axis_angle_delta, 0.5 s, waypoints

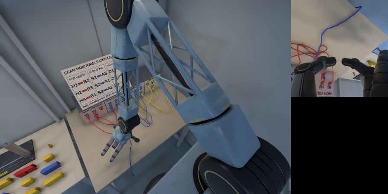R 525 121 138, 26 21 -94, -40 91 9, 13, tips 0 -21 157, 30 121 161, 0 16 159, -30 120 162. Camera 142 217 952, 51 -42 -75, -64 -77 0

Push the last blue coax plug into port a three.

position: -1.8 -0.1 0.4; rotation: -0.02 0.03 -1.00 45.2; gripper: 1.6; thumb: 0.0 0.0 0.0; index: 0.0 0.2 -0.2; middle: 0.0 0.2 0.1; ring: 0.0 0.5 -0.4
